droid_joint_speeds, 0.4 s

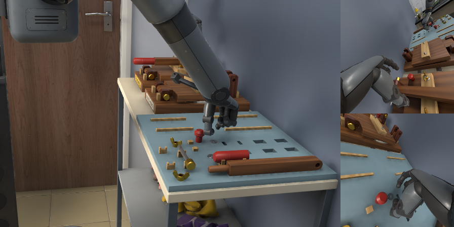R joints 35 101 -80 109 -59 9 141, 444 -344 844, -1 0 -100, 90 44 -1, 18, tips 18 23 107, 26 70 108, 6 44 75, -13 40 67. L joints 56 66 -52 81 120 -56 -54, 652 234 978, 8 -19 -98, -38 90 -21, 56, tips 17 3 124, 28 -95 125, 6 -44 75, -13 -41 66. Torso joints 676. Base. Camera -91 -1167 1246, 41 85 -34, 91 -41 6

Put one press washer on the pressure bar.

[-0.10, -0.16, 0.00, -0.12, 0.03, -0.09, -0.10, 0.86, 0.000, 0.010, 0.000, 0.000, -0.006, 0.001, 0.000, 0.000, 0.000, 0.000, 0.000, 0.000, 0.00, 0.00, 0.00, 0.00, 0.00, 0.00, 0.00, 0.42, 0.000, 0.000, 0.000, 0.000, 0.000, 0.000, 0.000, 0.000, 0.000, 0.000, 0.000, 0.000, 0.000, 0.000, 0.000, 0.000]
